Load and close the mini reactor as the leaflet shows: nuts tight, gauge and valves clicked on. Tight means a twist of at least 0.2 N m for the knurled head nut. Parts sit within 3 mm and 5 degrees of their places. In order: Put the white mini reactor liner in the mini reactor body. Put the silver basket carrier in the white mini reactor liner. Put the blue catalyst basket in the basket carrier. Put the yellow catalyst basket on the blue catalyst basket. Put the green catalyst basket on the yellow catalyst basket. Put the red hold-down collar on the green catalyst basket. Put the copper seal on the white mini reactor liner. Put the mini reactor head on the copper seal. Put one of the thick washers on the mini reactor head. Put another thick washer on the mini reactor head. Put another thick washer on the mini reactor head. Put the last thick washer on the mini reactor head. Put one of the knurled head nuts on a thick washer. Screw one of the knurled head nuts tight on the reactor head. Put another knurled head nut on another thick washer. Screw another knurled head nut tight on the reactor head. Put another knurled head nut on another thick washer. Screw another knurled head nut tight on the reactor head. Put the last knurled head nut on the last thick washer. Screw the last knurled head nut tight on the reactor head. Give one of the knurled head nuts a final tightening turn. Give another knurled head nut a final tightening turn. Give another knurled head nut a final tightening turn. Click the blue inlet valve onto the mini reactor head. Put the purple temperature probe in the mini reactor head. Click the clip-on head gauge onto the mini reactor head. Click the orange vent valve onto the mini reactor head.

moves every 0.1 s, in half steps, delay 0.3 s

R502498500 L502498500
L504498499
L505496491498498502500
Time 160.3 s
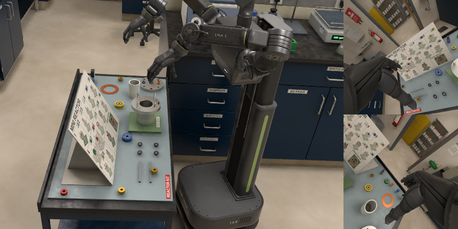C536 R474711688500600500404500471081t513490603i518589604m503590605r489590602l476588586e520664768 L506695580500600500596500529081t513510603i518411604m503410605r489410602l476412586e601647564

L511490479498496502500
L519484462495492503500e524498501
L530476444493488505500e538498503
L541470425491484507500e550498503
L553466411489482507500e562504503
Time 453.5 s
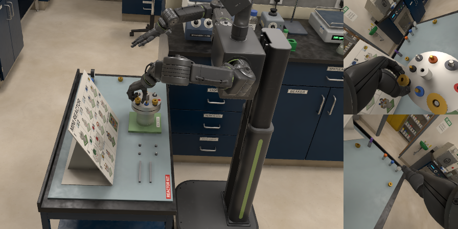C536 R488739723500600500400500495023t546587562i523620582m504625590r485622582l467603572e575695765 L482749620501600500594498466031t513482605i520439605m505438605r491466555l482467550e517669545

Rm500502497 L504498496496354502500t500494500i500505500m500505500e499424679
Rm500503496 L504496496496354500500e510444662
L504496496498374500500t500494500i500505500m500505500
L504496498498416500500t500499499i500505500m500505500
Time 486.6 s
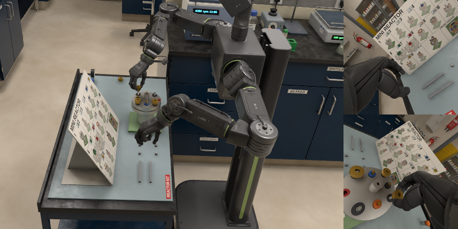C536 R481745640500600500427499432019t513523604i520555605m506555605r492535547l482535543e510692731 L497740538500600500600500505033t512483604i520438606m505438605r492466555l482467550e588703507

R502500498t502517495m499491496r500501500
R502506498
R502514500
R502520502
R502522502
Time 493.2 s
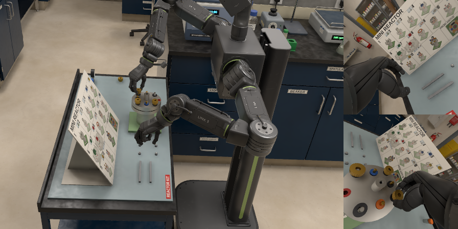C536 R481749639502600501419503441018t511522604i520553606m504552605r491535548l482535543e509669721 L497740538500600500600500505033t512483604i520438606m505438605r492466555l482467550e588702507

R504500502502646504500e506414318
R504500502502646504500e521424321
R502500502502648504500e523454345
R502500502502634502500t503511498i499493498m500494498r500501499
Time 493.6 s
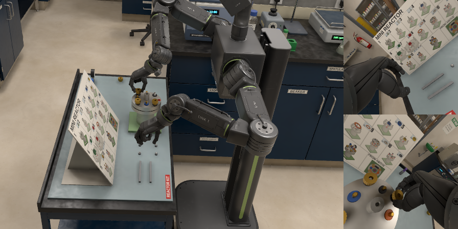C536 R481749639502600499401502517018t511522604i520553606m504552605r492535548l482535543e504667704 L497740538500600500600500505033t512483604i520438606m505438605r492466555l482467550e588702507

R502500502502594502500t501503500i500498500m500499500r500501500
R502500500502538500500t500500499i500501500m500501500r500499500
R502500500500468500500t500499500i500502500m500501500r500499500e508484501
R502500500500412500500t501499500i500503500m500502500
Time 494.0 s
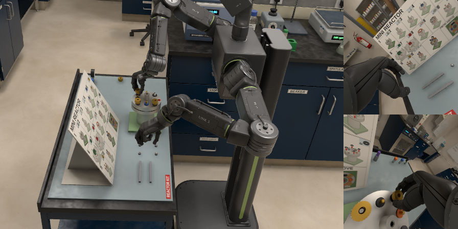C536 R481749640500600500441500581019t511521604i520553606m504552606r492536547l482535543e507658680 L497740538500600500600500505033t512483604i520438606m505438605r492466555l482467550e588702507

R504500500500376500500t501498500i500503500m500502500
R506500499500360500500t501495500i500506500m500508499r500500502l500500501e495502605
R506498499500356500500t501496500m501508499r500500503l500499503e492518630
R504498502498356500500t501499500m501505500r500499503l500499502e489550660
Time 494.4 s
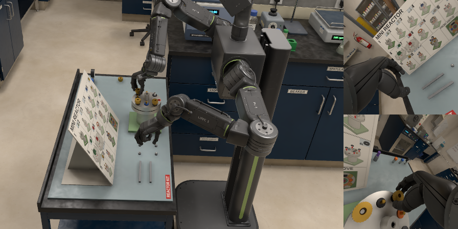C536 R480749639500600500429500570024t511519604i520556606m504555606r492535547l482535543e507657678 L497740538500600500600500505033t512483604i520438606m505438605r492466555l482467550e588702507

R504498502498356500500t501502500m501501500r500499505l500499504e498568669
R504498502498356502500e509570660
R502498504498356502500r500500503l501499503e521566637
R502498504498362502500r500500502l501499502e525538596
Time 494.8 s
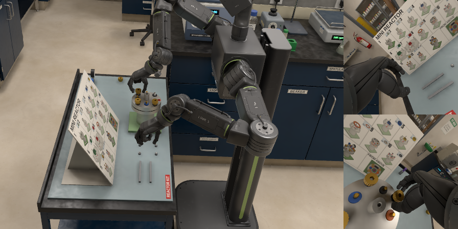C536 R481749639501600501400501498033t512516604i520561606m505562605r492534551l482534546e507657696 L497740538500600500600500505033t512483604i520438606m505438605r492466555l482467550e588702507

R502498504498380500500l500500501
R500498502496398500500l500500501e513480509
R496496500494414503500e501512512
R494496499496414502500e490584539
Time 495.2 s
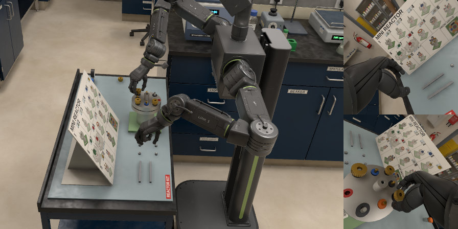C536 R482749639501600503430503428031t512518604i520561606m505562605r492533555l482532549e509667718 L497740538500600500600500505033t512483604i520438606m505438605r492466555l482467550e588702507

R496496500496402502500e483636546
R501498506498384498500
R503498508498368498500
R505496506496360498500t500504500i500494499m500496500
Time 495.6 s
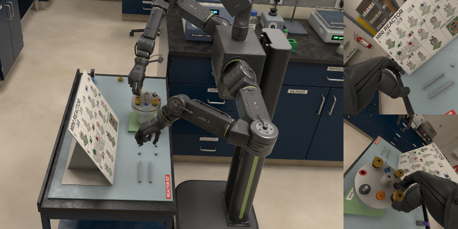C536 R481749639499600502474502404031t512518604i520561606m505562605r492533555l482533550e510669722 L497740538500600500600500505033t512483604i520438606m505438605r492466555l482467550e588702507

R506496501496354498500t500505500i500493499m500495500e459556422
R506498499496366496500i500494500m500495500e459514404
R504498500498406498500t500504500i500501500m500495500
Rt500501500i499499500m500499500
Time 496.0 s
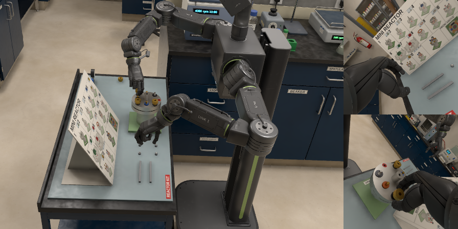C536 R481749640499600502542502409027t513519604i520558605m505560605r492533555l482533550e506689723 L497740538500600500600500505033t512483604i520438606m505438605r492466555l482467550e588702507

Rt500508498i499496499m500498499r500500499l500500499
Rt501515495i499493498m500495497r500500498l501500498
R502498502t501517495i499492498m500493497r500500497
Rt500511497i499495499m500495498l501500498
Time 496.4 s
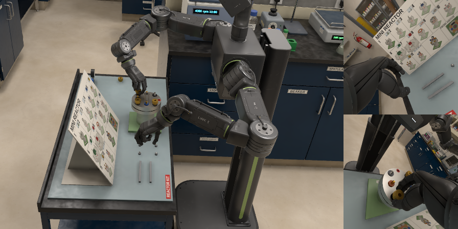C536 R481749639500600500581500441022t513521605i520556605m505556606r492533555l482533550e501691712 L497740538500600500600500505033t512483604i520438606m505438605r492466555l482467550e588703507

Rr500500498l500500498
Rr500500498l500500498
R502498500500532500500t500512496r500500498l500500498
R504498498500574500500t500513496r500500498e520486552
R504498498500614500500r500500498l500501498
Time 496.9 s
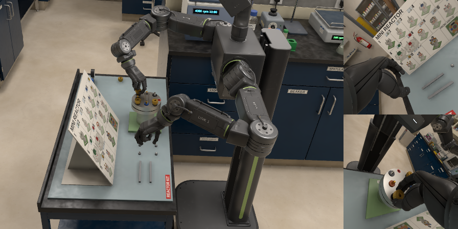C536 R481749639500600500581500442020t513523604i519554605m506556605r492533552l483533547e501690711 L497740538500600500600500505033t512483604i520438606m505438605r492466555l482467550e588703507

R504498498500634502500t500512497r500501498e539452576
R504498498498636500500t500514496e539432560
R502498496496632500500t501515496i499494498m499494498l500501499
R502498496494620501500t501517495i499493498r499501499e528366481
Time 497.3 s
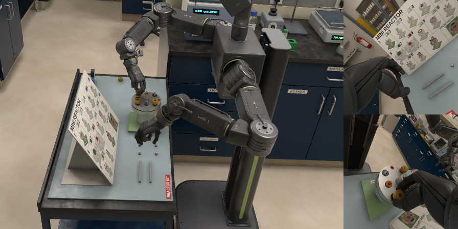C536 R481749639500600501552502414019t513523604i519554605m506556605r492533549l482533545e503688717 L497740538500600500600500505033t512483604i520438606m505438605r492466555l482467550e588703507

R502498498494600501500e524356443
R504498500496580498500i500495498l500501499e518386442
R504498500498568498500r500501499e508458477
R502498500498566498500
